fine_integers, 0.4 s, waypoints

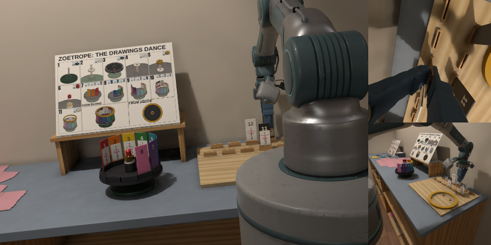R 766 -21 819, 0 0 -100, -100 -1 0, 2. Base. Camera -696 223 1213, 97 4 -23, 1 -99 -11
76581,-2109,81874,22283,-22119,-30,171,0,0,0

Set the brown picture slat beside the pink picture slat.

76251,-1699,93004,21445,-22933,-42,0,7,7,1
